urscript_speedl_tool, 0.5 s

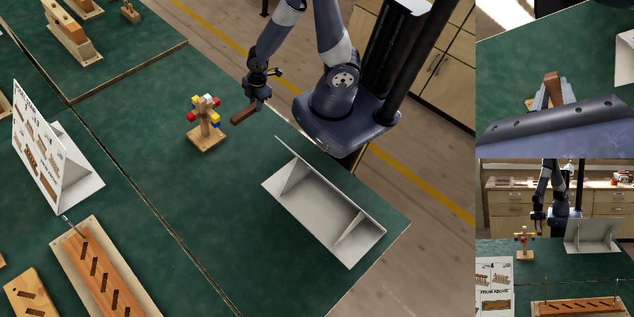R 64 972 897, 0 100 -1, 66 -1 -75, 25. Base. Camera 1902, 0 83 56, 100 0 0

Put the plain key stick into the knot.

speedl(in_tool([0.002, -0.145, 0.002, 0.00, 0.00, 0.00]), a=5)
rq_move(255)
set_base([0.000, 0.000, 0.000])
